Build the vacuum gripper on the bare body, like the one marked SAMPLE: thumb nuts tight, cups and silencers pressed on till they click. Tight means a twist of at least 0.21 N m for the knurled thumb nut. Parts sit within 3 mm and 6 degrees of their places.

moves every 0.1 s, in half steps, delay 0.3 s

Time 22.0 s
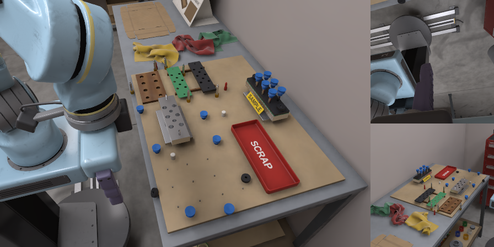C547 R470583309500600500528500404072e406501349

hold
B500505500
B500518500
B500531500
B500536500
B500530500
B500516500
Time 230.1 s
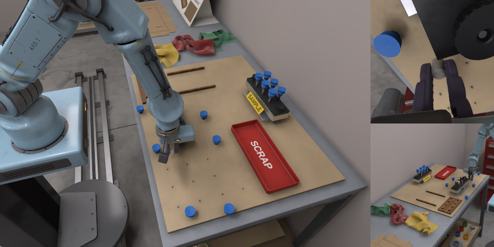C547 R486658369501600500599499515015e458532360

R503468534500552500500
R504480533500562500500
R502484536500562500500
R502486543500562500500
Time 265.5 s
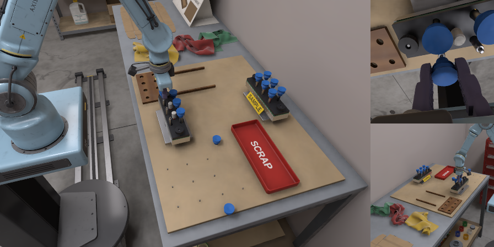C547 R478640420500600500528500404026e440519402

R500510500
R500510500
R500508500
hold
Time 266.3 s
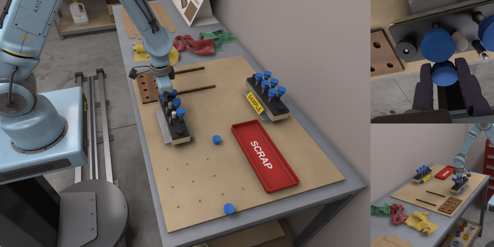C547 R478643420500600499528499404026e442521404

hold
R500500500500500500514
R500500500500500500508
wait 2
R501500503
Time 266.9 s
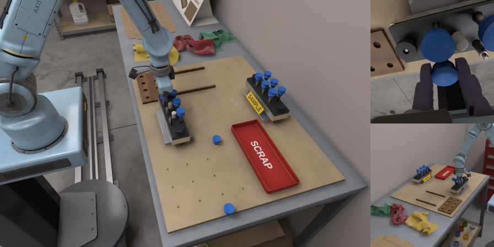C547 R478643420500600499528499404027e442521404

R499502506
R498498508502500501500
R500484504
R504468498
R512460488500496500500
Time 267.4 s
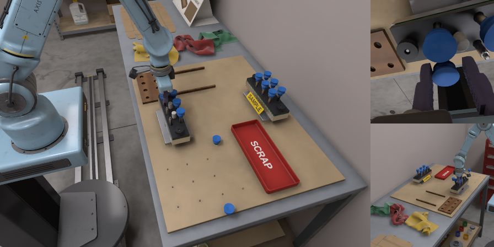C547 R478643421500600499528499404034e442521404

R528464477500492500500
R551480458500490500500
R566492444500486500510
R579498438500484500500
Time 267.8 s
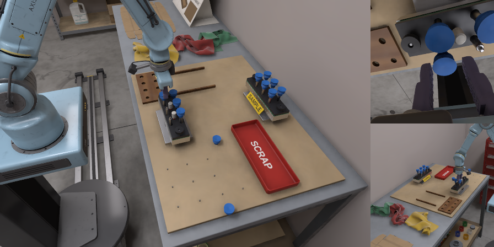C547 R479638420500600500529500404034e439518401

R581500439500482500500
R577508437500480500500
R573520436500480500500
R568542445500482500500
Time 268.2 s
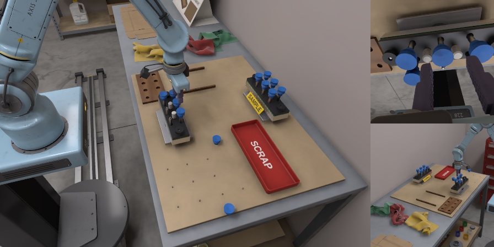C547 R492635409500600500538500408044e444520393

R561560452501484498500
R553572457501484498500
R542568464500484500500
R531558474498486499500
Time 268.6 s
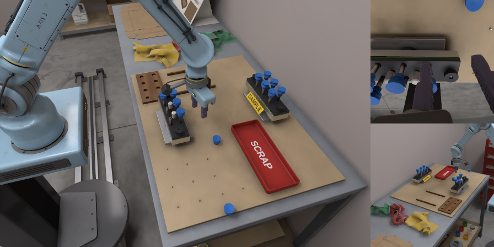C547 R508639396500600500552500414044e455528384

R522546483499492497500
R512534491
R507526497
R500512500500500500500
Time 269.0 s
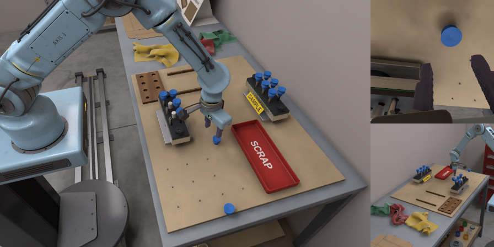C547 R518654388500600500561500421044e466540379

hold
R500500500
hold
R502504501500500500496
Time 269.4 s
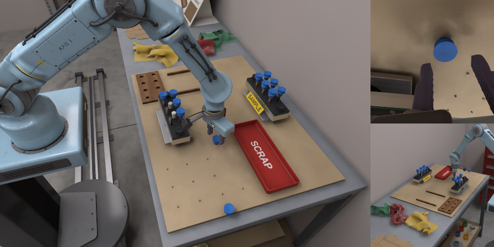C547 R520659387500600500562500422044e469544378

R507516504
R512526507
R512528507
R510522503
R508518498
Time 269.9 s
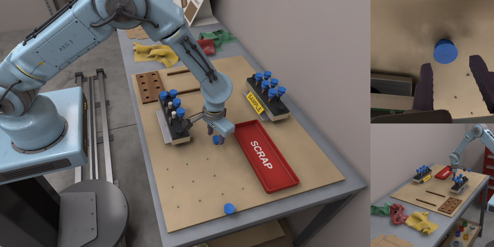C547 R520661387500600500562500422040e470546378

R505512496
hold
hold
R500500500500500500478
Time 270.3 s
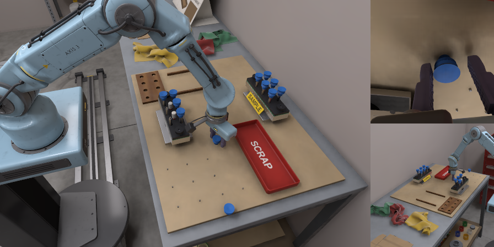C547 R522665388500600500562500422040e473550379

hold
hold
hold
hold
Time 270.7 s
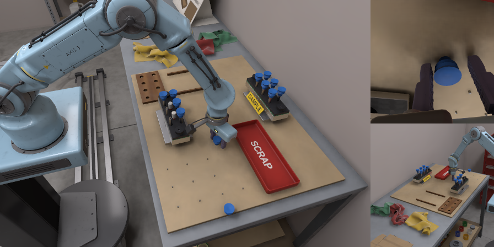C547 R523666388500600500562500422039e473551379

hold
hold
R500486500500500500490
R499468502
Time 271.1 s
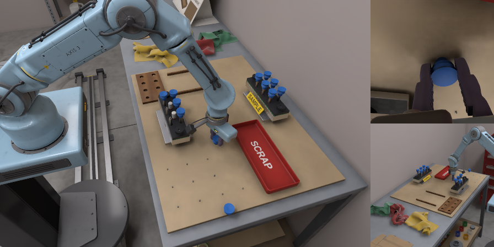C547 R523666388500600500562500422026e473551379

R492450505500504500500
R484438507500508500500
R474420512500512500500
R465406519500516500500
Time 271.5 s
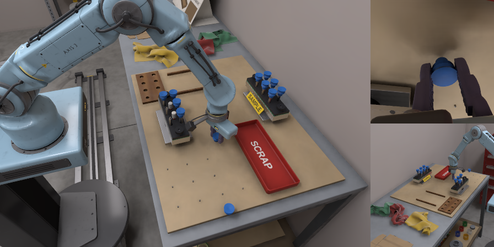C547 R523662388500600500562500422026e472548379

R452402525500520500500
R440410530501522503500
R426436535501522503500
R412464543499520502500
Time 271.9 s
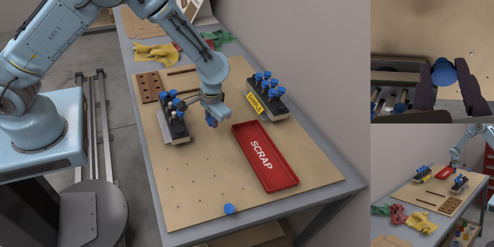C547 R516644391501600500554499416026e462535381

R409490548500518500500
R412502546500518500500
R425508537500516500500
R443506529499512502500
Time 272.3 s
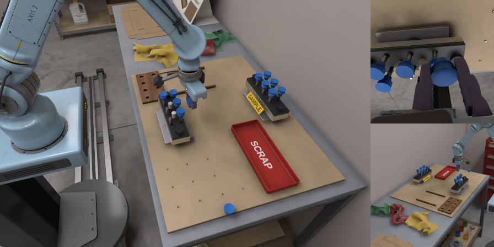C547 R502632398500600500541500409026e447521386

R461512519501508503500
R471518513
R484522507500502500500
R495524501
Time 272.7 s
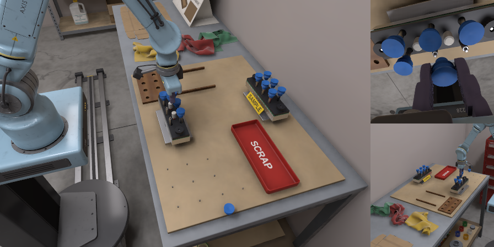C547 R485633407500600500530500404026e439516392

R498516499
hold
R500500500
hold
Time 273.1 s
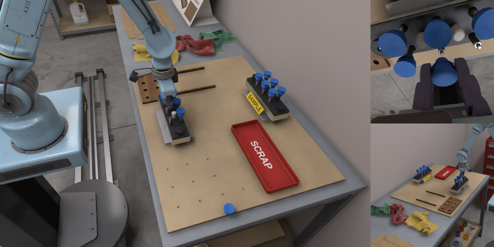C547 R482637408500600500528500404026e440517394

hold
R500504500
R501508498
R501510498
R500510500
R500510500
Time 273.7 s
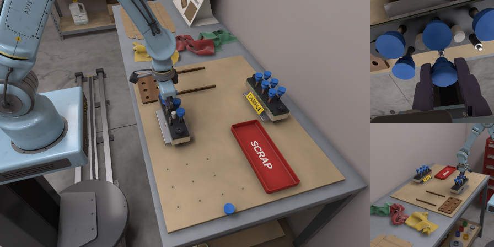C547 R482639408500600500528500404026e441518394

R500512500
R500512500
R500512500
R500512500
